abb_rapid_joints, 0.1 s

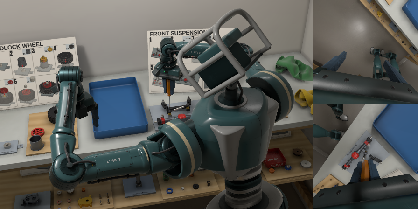R joints 86 31 -77 89 -93 101 119, 501 -134 161, 0 0 -100, 88 47 0, 20. L joints 128 78 -96 112 111 -115 39, 339 372 308, 0 0 -100, 0 -100 0, 110. Torso joints 405. Base. Camera -733 849 1213, 65 -49 -58, -61 -79 -3
T_ROB_R: MoveAbsJ [86.1,31.0,-77.3,89.1,-93.4,100.6,119.4], vmax, fine, tool0;
T_ROB_R: g_MoveTo 19.8;
T_ROB_L: MoveAbsJ [128.0,77.5,-95.9,112.5,110.8,-115.2,39.4], vmax, fine, tool0;
T_ROB_L: g_MoveTo 110.0;
Set_torso [404.7];
Set_base [0.0,0.0,0.0];

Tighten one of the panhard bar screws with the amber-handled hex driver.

T_ROB_R: MoveAbsJ [86.4,31.1,-77.7,89.0,-93.2,100.4,90.9], vmax, fine, tool0;
T_ROB_R: g_MoveTo 14.9;
Set_base [-0.1,-0.1,0.0];
